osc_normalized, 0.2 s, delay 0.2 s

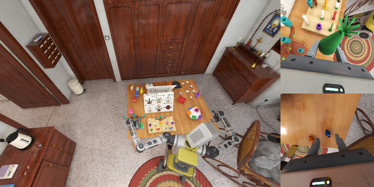R 510 -309 73, 0 0 -100, 69 -72 0, 50. L 122 531 168, 29 -54 -79, -88 -47 0, 52. Base. Camera -434 285 1517, 59 25 -77, 33 -94 -4

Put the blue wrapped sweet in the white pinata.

[0.003, 0.003, -0.039, 0.000, 0.000, 0.000, 0.09, 0.000, 0.000, 0.000, 0.000, 0.000, 0.000, 0.24, 0.000, 0.000, 0.000]
